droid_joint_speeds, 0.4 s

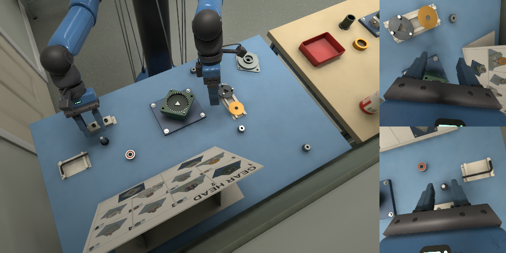R joints 15 -8 111 15 -71 153, 498 -267 96, 56 11 -82, 19 -98 0, 40. L joints -20 -3 116 -14 -94 -89, 470 127 129, 37 11 -92, 90 -30 33, 67. Torso joints 804. Base. Camera 831 -62 763, -38 12 -92, 23 97 3

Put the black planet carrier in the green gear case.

[-0.03, 0.02, -0.02, -0.02, 0.01, 0.03, 0.58, 0.20, -0.61, 0.16, -0.16, 0.73, -1.69, 0.29, 0.000, 0.000, 0.000, 0.000]
